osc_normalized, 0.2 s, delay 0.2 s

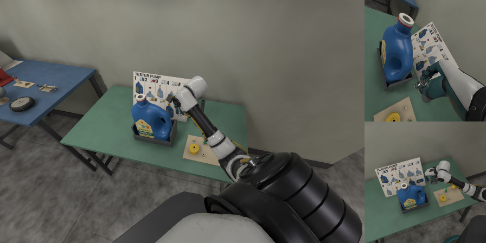R 492 -356 279, 0 0 -100, 99 -14 0, 15, tips 15 31 124, 24 59 125, 6 62 125, -10 43 56, -22 42 51. Base. Head -36 49. Camera 58 -51 804, 52 -39 -76, -59 -81 0

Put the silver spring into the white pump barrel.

[0.181, 0.169, 0.183, 0.000, 0.000, 0.000, 0.99, 0.000, 0.000, 0.000, 0.000, 0.000, 0.000, 0.000, 0.000, 0.000, 0.000, 0.000, 0.000, 0.000, 0.000, 0.000, 0.000, 0.000, 0.000, 0.000, 0.000]
